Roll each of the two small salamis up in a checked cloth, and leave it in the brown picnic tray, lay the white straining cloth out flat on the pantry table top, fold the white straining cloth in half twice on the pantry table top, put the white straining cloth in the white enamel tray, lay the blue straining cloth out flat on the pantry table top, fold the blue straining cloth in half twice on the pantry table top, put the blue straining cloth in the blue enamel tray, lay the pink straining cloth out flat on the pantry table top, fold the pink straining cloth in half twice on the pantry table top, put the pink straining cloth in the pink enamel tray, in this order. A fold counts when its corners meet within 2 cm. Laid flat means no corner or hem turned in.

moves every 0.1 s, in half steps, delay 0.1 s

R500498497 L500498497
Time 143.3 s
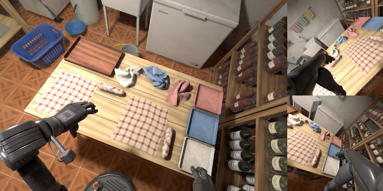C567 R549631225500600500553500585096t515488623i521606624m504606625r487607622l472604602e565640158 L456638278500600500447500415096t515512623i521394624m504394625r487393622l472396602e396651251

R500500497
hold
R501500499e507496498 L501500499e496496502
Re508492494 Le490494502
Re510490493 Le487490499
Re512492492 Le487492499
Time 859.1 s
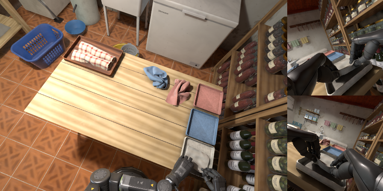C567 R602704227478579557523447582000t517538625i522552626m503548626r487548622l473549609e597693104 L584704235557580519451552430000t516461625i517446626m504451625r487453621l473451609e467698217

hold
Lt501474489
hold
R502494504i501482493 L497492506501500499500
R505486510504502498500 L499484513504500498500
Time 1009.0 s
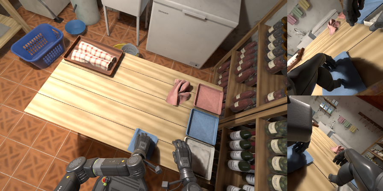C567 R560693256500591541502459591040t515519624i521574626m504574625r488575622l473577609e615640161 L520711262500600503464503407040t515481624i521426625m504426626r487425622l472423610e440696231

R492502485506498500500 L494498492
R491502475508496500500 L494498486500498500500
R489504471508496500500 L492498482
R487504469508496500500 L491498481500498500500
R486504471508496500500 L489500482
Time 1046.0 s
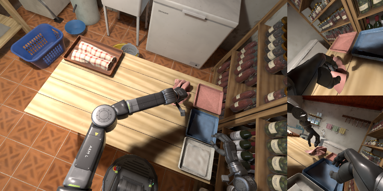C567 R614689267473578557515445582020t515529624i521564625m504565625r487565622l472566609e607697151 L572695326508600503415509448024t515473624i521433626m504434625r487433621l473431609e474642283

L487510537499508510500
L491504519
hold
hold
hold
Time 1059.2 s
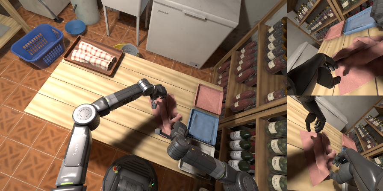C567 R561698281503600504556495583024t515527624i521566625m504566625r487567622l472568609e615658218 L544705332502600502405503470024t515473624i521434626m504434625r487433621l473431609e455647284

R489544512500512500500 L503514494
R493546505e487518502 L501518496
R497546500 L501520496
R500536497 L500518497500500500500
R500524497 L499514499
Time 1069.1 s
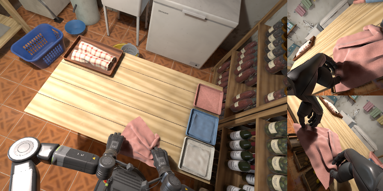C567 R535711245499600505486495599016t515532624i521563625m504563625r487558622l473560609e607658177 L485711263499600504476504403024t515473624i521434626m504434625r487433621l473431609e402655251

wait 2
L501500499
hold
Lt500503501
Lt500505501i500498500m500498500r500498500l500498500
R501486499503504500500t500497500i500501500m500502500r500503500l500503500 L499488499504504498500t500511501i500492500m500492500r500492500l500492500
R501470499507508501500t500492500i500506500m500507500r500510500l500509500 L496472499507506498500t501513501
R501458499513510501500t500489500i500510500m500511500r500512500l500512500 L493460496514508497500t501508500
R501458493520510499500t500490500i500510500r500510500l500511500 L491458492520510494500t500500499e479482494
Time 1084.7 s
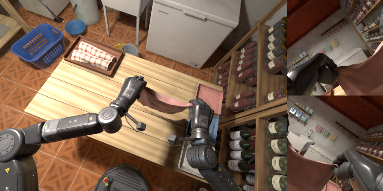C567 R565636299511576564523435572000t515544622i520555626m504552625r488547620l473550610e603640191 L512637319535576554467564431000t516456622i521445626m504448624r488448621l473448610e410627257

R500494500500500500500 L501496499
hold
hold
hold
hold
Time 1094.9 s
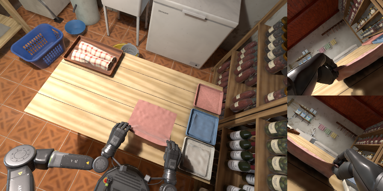C567 R552697261513571569521430568000t515545622i520555626m504552625r488547620l473550610e604677163 L497697282537571560469570436000t516456622i521445626m504448624r488448621l473448610e394663243

R486530462496500502500 L486532462496500502500
R486530462494500503500 L487530464496500502500
R489522471 L489522471496500502500
R494514480 L492514479
R495508490 L495506490499500501500
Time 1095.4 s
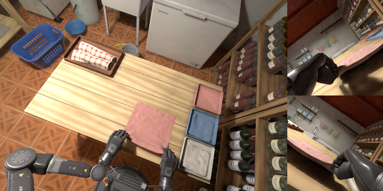C567 R548705252512573567522432570000t515545622i520555626m504552625r488547620l473550610e603680158 L493704273536574557468567434000t516456622i521445626m504448624r488448621l473448610e392666240

L500502497
hold
hold
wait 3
R501498501 L501498501
hold
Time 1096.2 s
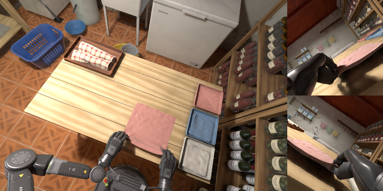C567 R548706250512573567522432570000t515545622i520555626m504552625r488547620l473550610e603681157 L493705271535574557467567433000t516456622i521445626m504448624r488448621l473448610e391667240

hold
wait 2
R498504493 L497504492
R497510486e500500497 L495508485
R494512483 L492512482
R494510483 L492512482
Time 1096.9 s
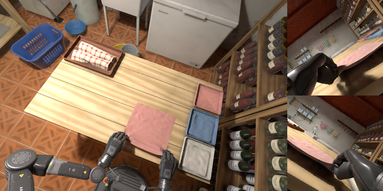C567 R548707250512573567522432570000t515545622i520555626m504552625r488547620l473550610e603681156 L492706271535574557467567433000t516456622i521445626m504448624r488448621l473448610e391668239

R495508490 L495508487
R498504496
hold
hold
hold
Rt501510496i500489496m501497498r500502501l499502500 Lt501490496i499511496m500501499r499499500l499499500
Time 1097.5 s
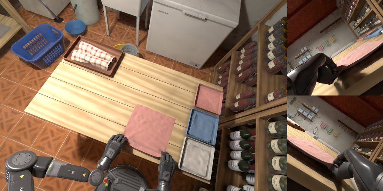C567 R547709247512573567522432570000t515545622i520555626m504552625r488547620l473550610e603682156 L491708268535574557467567433000t516456622i521445626m504448624r488448621l473448610e391669238

Rt501500500i500497498m500503500r500508501l499505500 Lt500500499i500503498m500496500r499494501l499495500
Rt500489502i500506499m500510500r500512501l499512500 Lt499511502i500494499m500490501r499490501l499487500
Rt499485502i500508499m500511500r500515501l500514500 Lt499515503i500492500m500489502r500490500l500489500
Rt499484503i500509500m500509501 Lt500515503i500490501m500491502r500493500
Rt500492501i500505501l500507500 Lt500507501i500495500m500496500l501495500
Li500499500m500499500
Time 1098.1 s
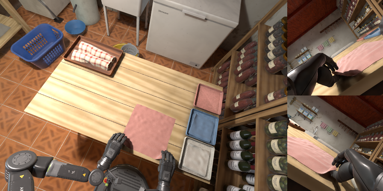C567 R547709247512573567522432570016t515532624i521563625m504563625r488563622l472564609e603682156 L491708268535574557467567433017t515469624i521437625m504437625r487437621l472437610e391669238

hold
hold
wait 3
R497498492 L497498492
R495498482 L492498482e499500499
R490496472 L489498471e496500496
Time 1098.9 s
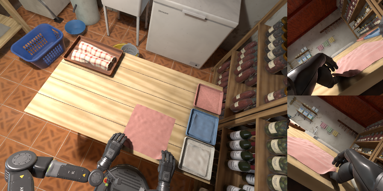C567 R546709246512573567522432570021t515529624i521565626m504565626r488565622l472567610e603682155 L491708267535574557467567433020t515471624i521436625m504436625r487436621l473433610e390669238

R487494467 L487494469
R487488467497500500500 L487488469499500501500
R490482472496500502500 L489482474496500502500
R494472480493500502500 L494472480493500502500
R495468487492500503500 L497466486492500503500
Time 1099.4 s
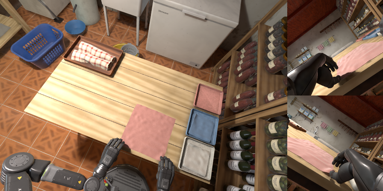C567 R543706239511575566523434571021t515529624i521565626m504565626r488565622l472567610e603683152 L488705259535575556467565432020t515471624i521436625m504436625r487436621l473433610e388668236

R497470492492500503500 L498472490493500505500
R498480496494500503500e506490511 L498480493494500503500
R500490497
hold
hold
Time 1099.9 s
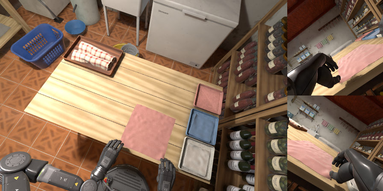C567 R543701237510578562524438575021t515529624i521565626m504565626r488565622l472567610e604681154 L487701257533579552466561429020t515471624i521436625m504436625r487436621l473433610e387666237

L501498501
hold
R501498501494500500500t500498500i500502500m500502500r500502500l500502500 L502498504497498503500t500505500i500495500m500495500r500495500l500495500
R500498503487500502500 L505498507492498506500
R502498504480502501500 L509494514485498511500
R503502506472502501500 L511494518479498516500r500498500e522476529
R503502506468502503500 L511494521477496519500
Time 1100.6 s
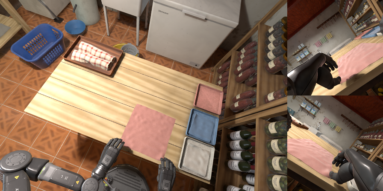C567 R543701237510583555525444579024t515527624i521566626m504566626r488567622l472569610e604680156 L488700259529583548464556425029t515475624i521431625m504431625r487431621l473429610e389665239

R502502504465500503500 L511494521475496521500
R502502504465500503500 L511494521477496519500
R503504506466502504500 L511494521478498518500
R502510504468502506500e497484533 L512500519477496517500
R503518503468502508500e498486526 L514504521476496514500
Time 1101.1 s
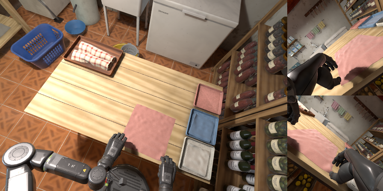C567 R543703238508596529527470592024t515527624i521567626m504567626r488567622l472569610e603677165 L490700264513594530459533415030t515476624i521431625m504431625r487430622l473428610e396659246

R503522503471502508500e498492520 L515506522478494509500
R503528503473502508500 L514504524479494508500
R501528501482502505500 L511502518483494506500
R501524499490500502500 L508502512490496505500
R500516497
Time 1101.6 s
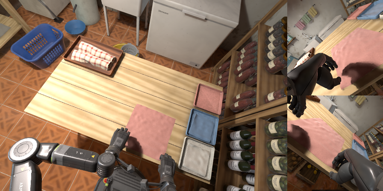C567 R544709238502600505530495595024t515527624i521567626m504567626r488567622l472569610e602676170 L493701269504599512461513409030t515476624i521431625m504431625r487430622l473428610e403656251

L500498500499500501500
hold
hold
Ri500500499
R500498500t500498500i500502499m500502500r500502500l500502500 L503500500
R501486501t500497500i500503499m500504499r500503500l500503500 L507504507496498502500
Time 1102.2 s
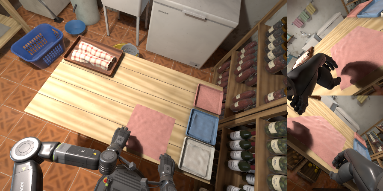C567 R544711237502600504529496596024t515527624i521567625m504566625r488567622l472569610e602676169 L493702269502599510461510408030t515476624i521431625m504431625r487430622l473428610e404656251

R502474504i500503500m500504500 L513508515492496503500
R505470518501502501500m500502500 L516508518492496503500e520494511
R506476532500504500500 L515506516493498502500
R509482546500506500500m500499500 L509504514496500502500
R509490552500506500500 L505502510
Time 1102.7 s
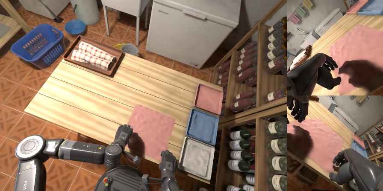C567 R545706242501600504531496595031t515524624i521570625m504570625r488570622l472572609e602674172 L497704273500600504463504407030t515476624i521431625m504431625r487430622l473428610e408655253

R509492555500506500500 L502502507
R509492552500506500500e487490532 L502500507
R507494542e491490524 L502500504
R505496527503504500500 L501500501
R503496511
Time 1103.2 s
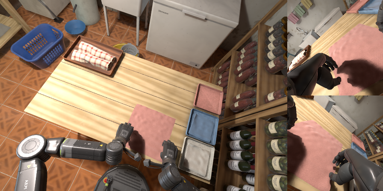C567 R547705255501600503535497594030t515524624i521570625m504569625r488570622l472572609e598673180 L497705275500600504463503407030t515476624i521431625m504431625r487430622l473428610e408655254

hold
R500498497500500500500
R500498497 L500498500
L500498500
R501502499 L499500499
R501508499 L499506499
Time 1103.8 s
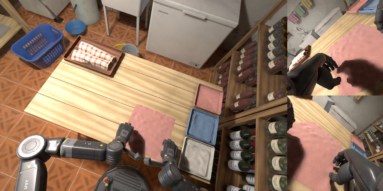C567 R547705256501600503536496593030t515524624i521570625m504569625r488570622l472572609e598673181 L497705275500600504463503407030t515476624i521431625m504431625r487430622l473428610e409656253

R501516496 L497516497
R501522496 L496522496
R500526494 L494524495
R501524493 L494522497
R500516489 L493516490
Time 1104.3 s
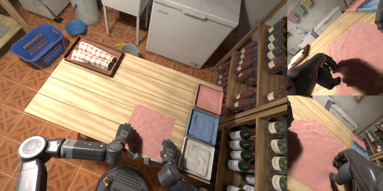C567 R548710256501600503536496593030t515524624i521570625m504569625r488570622l472572609e598675179 L497709275500600504463503407030t515476624i521431625m504431625r487430622l473428610e408658253

R495508482 L491506481
R491504475 L488502472
R490504472 L486502471
R489504471t499496501 L486502471t500503501
R490504469t499495501 L487500469
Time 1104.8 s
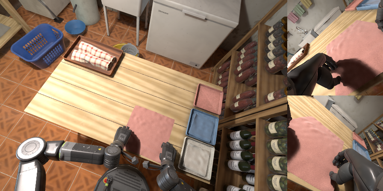C567 R547711252501600504536496593027t515527624i521570625m504569625r488570622l472572609e598676177 L495711272500600504463504407028t515474624i521431625m504431625r487430622l473428610e406659251

R492504473 L490500472t500504501e494498497
R494504480t500494501 L492502479
R495504487 L495502487t500504501
Rt500493501
Lt500504501
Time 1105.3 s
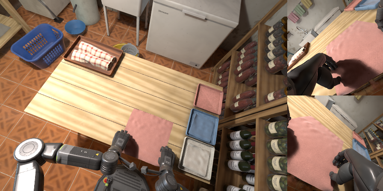C567 R545711247501600504536496593028t515527624i521570625m504569625r488570622l472572609e598677175 L492711266500600504463504407028t515474624i521431625m504431625r487430622l473428610e404659250

Rt500493502
Rt500496501i500501500r500498500l500498500 Lt500505501
R498502496t500499501i500499500r500496500l500496500 L499500499t500507500i500498500m500498500r500498500l500498500
R500490494504498498500t500497500i500501500m500501500r500499500l500499500 L498488496504500498500t500513500i500493500m500493500r500493500l500493500
R500472492508498497500t500494500i500504500m500505500r500505500l500505500e511488500 L497474492508502497500t500513500
R498460485517496494500t500492500i500506500m500507500r500509500l500509500 L495464487517504494500t500506500
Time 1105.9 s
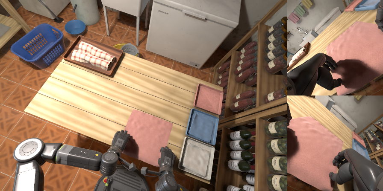C567 R545710246502600505536495593031t515524624i521570625m504570625r488568622l472569610e599677175 L492710265500600505463505407041t515483625i521427625m504427625r487426622l473424610e404659250

R495460479522496491500i500505500r500508500l500508500 L492464482522504491500t500498500
R493474472526496489500 L489476476526504489500
R493486469528496490500 L485488475528504488500t500496500
R493492469531496490500 L485494475529504486500
R493492469531496490500 L485494472529504486500e475516480
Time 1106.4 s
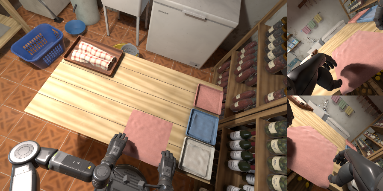C567 R544703241509596526531472591044t515517624i521576625m504576625r488577622l472579610e601676170 L490704261510596526461528412044t515483625i521424625m504424625r487423622l473422610e399660248

R493494469531496490500 L486494474528506488500
R495494470531496490500 L485494475529506489500
R495496470531496490500 L485494475531504487500
R492498471531496490500e503512465 L485496475529504486500
R492504471531496490500e501512466 L485504475529504486500
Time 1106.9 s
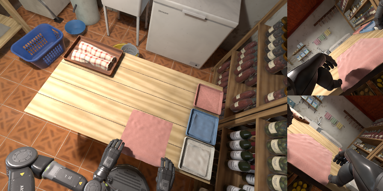C567 R542701235515586550525448582044t515517624i521576625m504576625r488577622l472579610e602680160 L487702256521586547462551423044t515483625i521424625m504424625r487423622l473422610e393665242

R492510473532496492500e497514465 L486512476529504486500
R493520475532498492500e496518463 L488518475529504486500
R493524475532498492500 L489522476529504483500
R492526473529496492500 L491526475529504483500
R491524475529496492500 L491526475528504485500
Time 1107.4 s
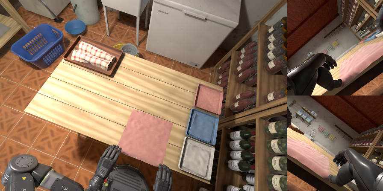C567 R540705228520565574517424562044t515517624i521576625m504576625r488577622l472579610e601684151 L483705250534565567469576442044t515483625i521424625m504424625r487423622l473422610e389672235

R491526475532496492500 L491526475529504486500e508528486
R491528478532496492500 L492528479529504486500e514528488
R494534486532498492500 L495536487528504485500e521532489
R498540496531498493500 L498540496526504483500
R500538503524498495500 L501538501522502488500
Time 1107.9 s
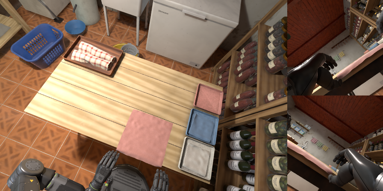C567 R538711223522540589509408539044t515517624i521576625m504576625r488577622l472579610e598689147 L481712245544541580478591465044t515483625i521424625m504424625r487423622l473422610e391680230

R503530508514500497500 L503528506515500492500
R502516507507500498500 L503514506
hold
hold
hold
R505500507 L502500507
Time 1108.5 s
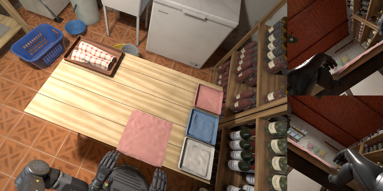C567 R538716224522530593507405530044t515517624i521576625m504576625r488577622l472579610e594693148 L482717245546531583483595474044t515483625i521424625m504424625r487423622l473422610e395685229

R506498514 L506498514
R509496522 L509496519
R509496525 L512496522
R511496526e504494517 L511494524
R509496525e504492517 L511494524
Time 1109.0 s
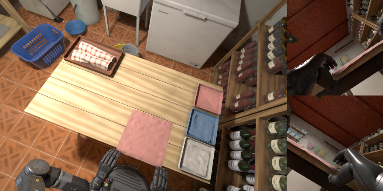C567 R539716227522530593507405530044t515517624i521576625m504576625r488577622l472579610e595692149 L483716248546531583483595474044t515483625i521424625m504424625r487423622l473422610e396684230

R509494522 L511492521
R508490518 L509490517
R505482513 L506482511
R502476507 L502476507
R501478501 L500480503
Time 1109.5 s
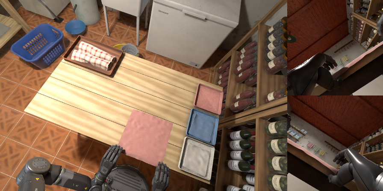C567 R542714233522531593507405530044t515517624i521576625m504576625r488577622l472579610e596690152 L486714253546531583483595474044t515483625i521424625m504424625r487423622l473422610e396682232

R500484500 L500486500
hold
hold
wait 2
R501500499t500504500i500498500m500497500r500497500l500499500 L500500500t500497500i500503500m500503500r500503500l500501500
R500502497t500506500i500496500m500495500r500495500l500496500 L500502497t500494500i500505500m500505500r500505500l500503500
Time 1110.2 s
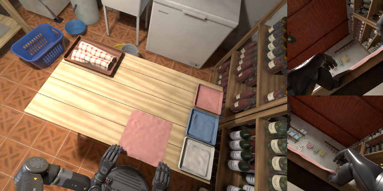C567 R542710233522531593507405530044t515517624i521576625m504576625r488577622l472579610e597689152 L486711254546531583483595474044t515483625i521424625m504424625r487423622l473422610e395681232

Rt500506500i500496500r500495500 L498502496i500505500m500505500r500505500
R499502499t500505500i500496500m500495500r500494500l500496500 L498502496t500495500i500505500m500505500r500505500l499503500
R500502497t500504500i500496500m500495500r500494500l500496500 L498500496t500495500i500505500m500505500r500505500l499503500
R498502496t500504500i500496500m500495500r500494500l500496500 L500500497t500495500i500505500m500505500r500505500l500503500
Rt500504500i500496500m500495500r500494500l500496500 L500500497t500495500i500505500m500505500r500505500l500504500
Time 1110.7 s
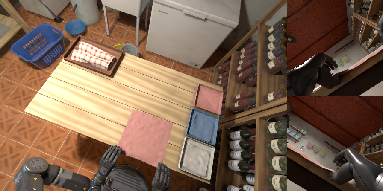C567 R541711233522531593507405530030t515525624i521570625m504569625r488569622l472573610e596690151 L485711253546531583483595474030t515476625i521431625m504431625r487430622l472425610e395681232

Rt500504500i500496500m500495500r500494500l500495500 L500500500t500495500i500505500m500505500r500505500l500505500e505498507
Rt500504500i500496500m500495500r500494500l500495500 Lt500495500i500505500m500505500r500505500l500505500
Rt500504500i500496500m500495500r500494500l500495500 Lt500495500i500505500m500505500r500505500l500505500
Rt500504500i500496500m500495500r500494500l500494500 Lt500495500i500506500m500505500r500505500l500506500
Rt500505500i500496500m500495500r500494500l500494500 Lt499494500i500506500m500505500r500505500l500506500
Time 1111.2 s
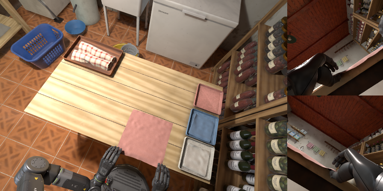C567 R541711232522531593507405530017t515530625i521564625m504562625r488560622l472566610e596690151 L485712252546531583483595474014t516468625i521439626m504439625r487438622l472432610e396681232

Rt500505500i500496500m500495500r500494500l500494500 Lt499494500i500506500m500505500r500505500l500506500
Rt500505500i500496500m500495500r500494500l500494500 Lt500494500i500506500m500505500r500505500l500506500
Rt500505500i500496500m500495500r500494499l500494500 Lt500494500i500506500m500506500r500505500l500506500
Rt500505500i500496500m500495500r500495499l500494500 Lt500493500i500506499m500506500r500505500l500506500
Rt500505500i500496500m500495500l500494499 Lt500493499i500507498m500506499r500506500l500506500
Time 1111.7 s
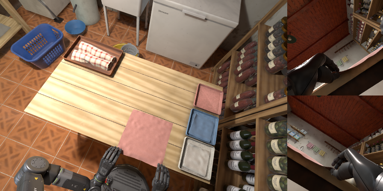C567 R541711232522531593507405530004t515537625i521558625m504554625r488550622l472557610e596690151 L485712252546531583483595474000t515461625i521447626m504446626r487446622l472442610e396681232

Rt500506500i500496500m500495500l500494499 Li499504499m500501500r500506500l500507500
Rt500507499i500495500m500495499 Lt501486495i499510496m500505498
Rt500507499i500495500m500496499 Lt502478492i498514494m501507497
Rt500505499i500494499 Lt503473490i498517493m501508496
Rt500503499i500493498
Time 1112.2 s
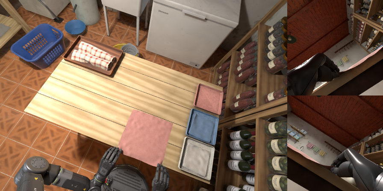C567 R541711232522531593507405530000t515540626i521554626m503550626r488547621l472549609e596690151 L485712252546531583483595474000t515460626i522447626m504450626r487453622l472450610e396681232

Rt500512496m501495497 Li498517493
Rt501519493i499490496m501493497
R502496504496500502500t502525490i498487495m501492496 L501494501496500502500
R502486507489500503500 L502484504489500503500t501475490m500507497
R505474510480500506500 L503472508480500506500i493512495
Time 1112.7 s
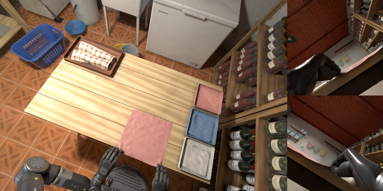C567 R541711232522532592507405531000t516541625i522552626m504549626r488547621l472549609e597690151 L485711252546532583483595473000t516457626i527451625m504451625r487453622l472451610e395681232

R505466513474500511500 L505462513474500511500
R508462518469500513500t501518494i499490496m501494497e523470508 L506458517469500513500t502475490
R509464522469500513500t501513496i499493497m501496498e522470515 L508460524469500513500i496514494
R511466526469500513500e522470518 L511464526469500513500
R512468528468500514500 L512468528469498513500
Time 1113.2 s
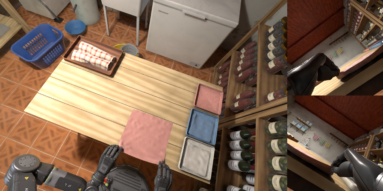C567 R543704236518553583515415551000t515541625i521553626m504549626r488547621l472549609e602684152 L486704256542554573475584452000t513456625i522449626m503452625r487453622l472451610e390672235

R514464529468500511500 L512468528468498511500
R514466529468500511500t501513495m500495497 L512468528467500513500
R513470531468500511500t501512496 L513470531468500514500e502452527
R511478532468500514500 L513476533469500513500e510452528
R513482536468500514500t501514495i499491496 L516482536469500513500
